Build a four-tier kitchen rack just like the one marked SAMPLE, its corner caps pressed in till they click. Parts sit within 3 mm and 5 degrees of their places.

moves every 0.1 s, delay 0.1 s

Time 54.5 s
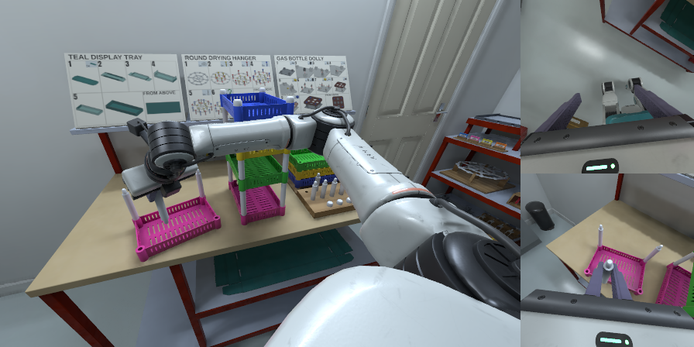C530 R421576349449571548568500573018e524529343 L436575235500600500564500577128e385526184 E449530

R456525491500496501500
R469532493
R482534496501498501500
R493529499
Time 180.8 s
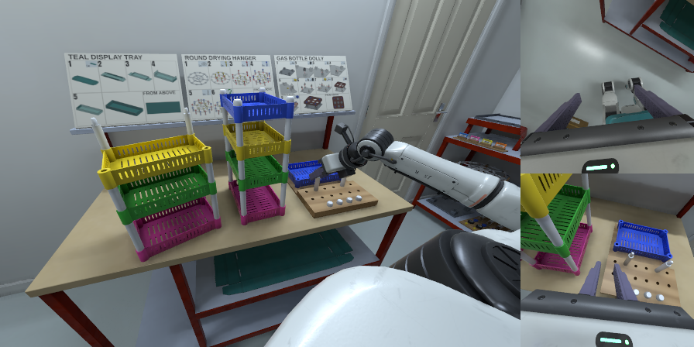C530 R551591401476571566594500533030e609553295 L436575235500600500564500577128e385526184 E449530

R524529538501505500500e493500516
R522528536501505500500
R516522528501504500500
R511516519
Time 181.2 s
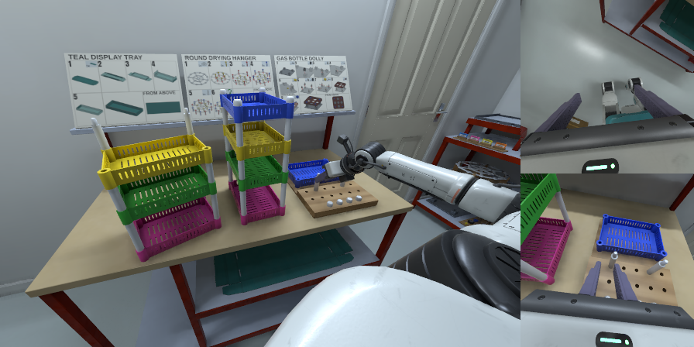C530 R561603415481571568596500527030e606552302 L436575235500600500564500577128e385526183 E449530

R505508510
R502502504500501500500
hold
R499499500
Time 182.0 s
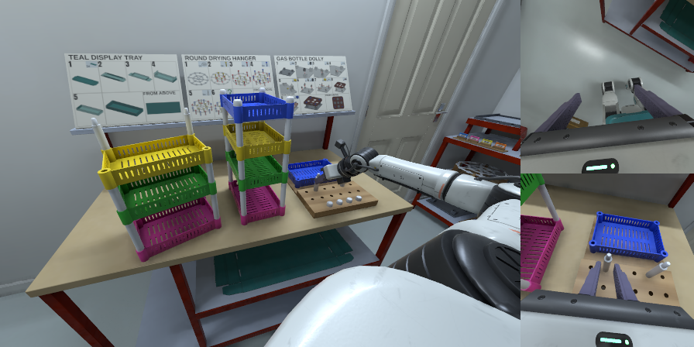C530 R560610423481571568597500526030e603551309 L436575235500600500564500577128e385526184 E449530

R494518518
R498510509
hold
R500500500
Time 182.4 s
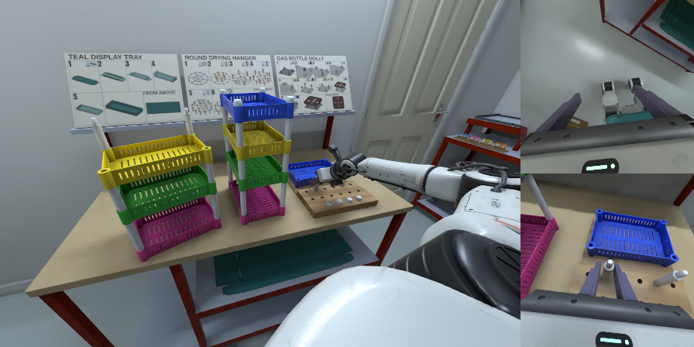C530 R559615428481571568597500526030e599549314 L436575235500600500564500577128e385526184 E449530

R500500500500500500470
hold
hold
hold
hold
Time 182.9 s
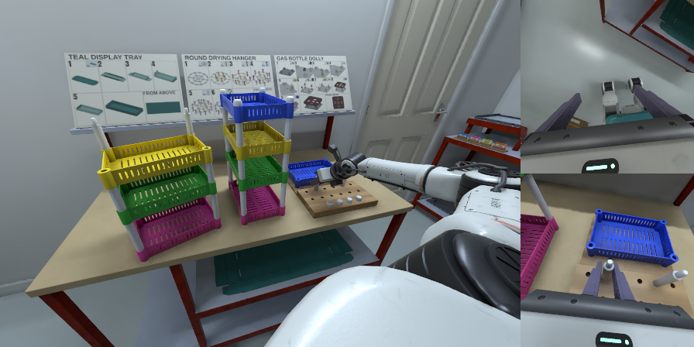C530 R559615428481571568597500526019e599549314 L436575235500600500564500577128e385526184 E449530

hold
R500499500
R500493500e501504498
R500486501
R500479501
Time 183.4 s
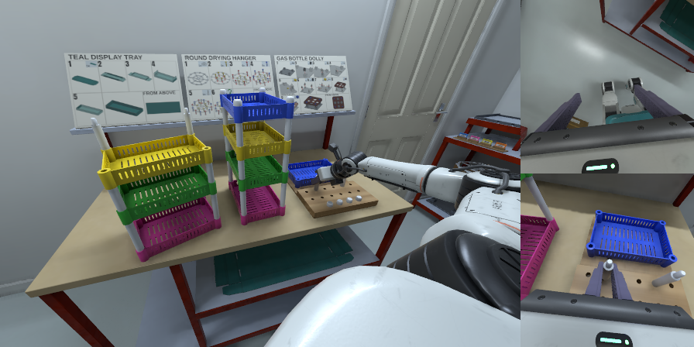C530 R559611428481571568597500526018e600550314 L436575235500600500564500577128e385526184 E449530

R500475500
R500476499
R500481499
R500489500
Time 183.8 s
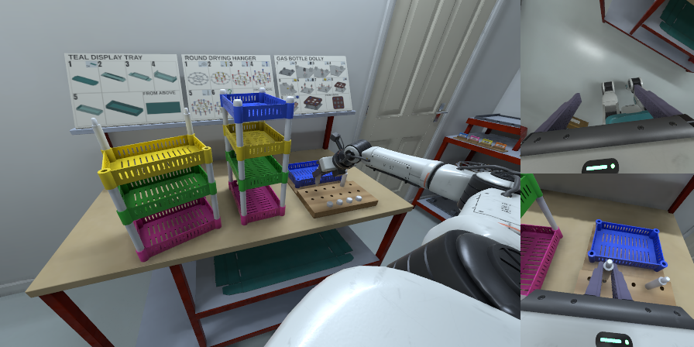C530 R559602428481571568597500526018e601550312 L436575235500600500564500577128e385527184 E449530

hold
hold
hold
R496492491500499500500
R492484480500498500500e508507487
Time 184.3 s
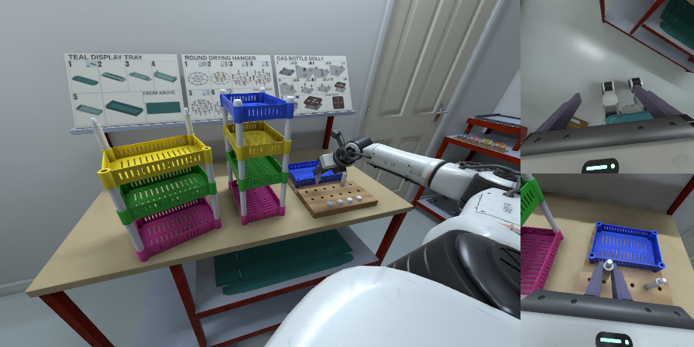C530 R558600426481571568596500527018e601550311 L436575235500600500564500577128e385526183 E449530

R488475469500497500500e511509481
R483470463499495500500e511507480
R480468460499495500500
R478467460499495500500
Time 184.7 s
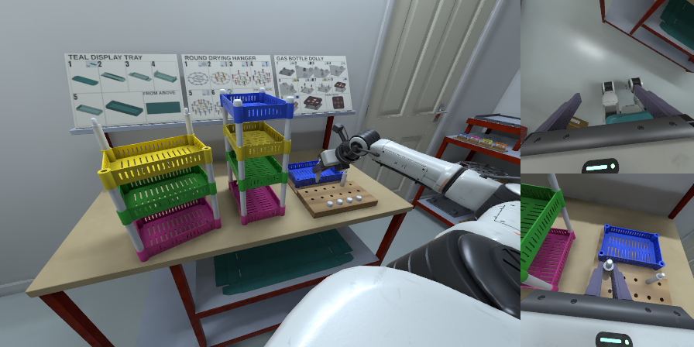C530 R552588411477571567595500532018e606553303 L436576235500600500564500577128e385527184 E449530

R477467460499495500500
R476467461499495500500e504503492
R475468461499494500500e502503496
R473469462499494500500e500500501
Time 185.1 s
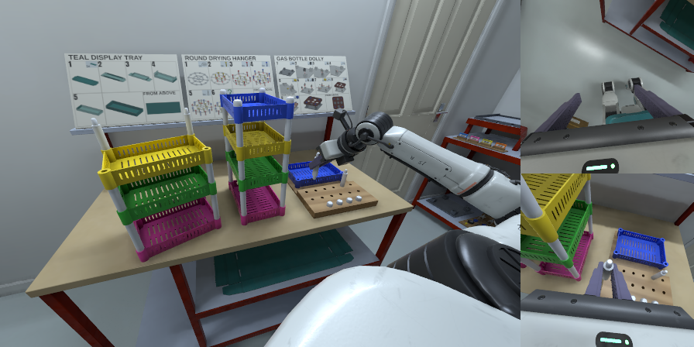C530 R543575396473571565593500538018e608553299 L436576235500600500564500577128e385527184 E449530

R470470464499495500500e496498509
R466470466499495500500e494496516
R462472470499494500500e490492523
R459473474500494500500
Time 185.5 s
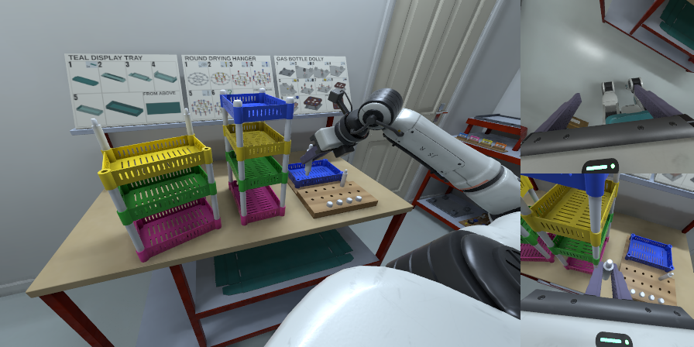C530 R530561381469571563589500545018e605551305 L436575235500600500564500577128e385526184 E449530

R456472477500494500500
R454472479499494501500
R452474482500494501500
R452476484500495500500
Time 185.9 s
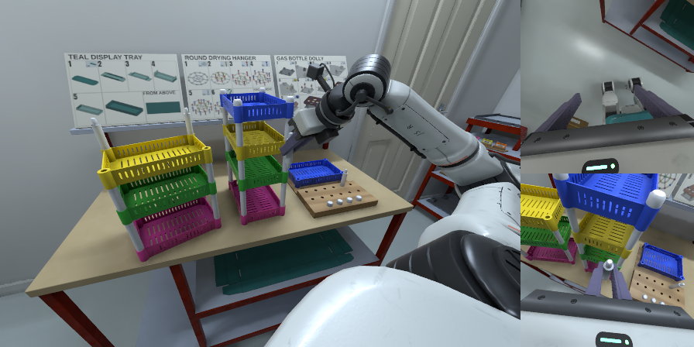C530 R510549371463571560585500552018e594543321 L436575235500600500564500577128e385526184 E449530

R451478484500495500500
R451479484500494501500
R450479485501494501500
R449480486501494500500e456475521
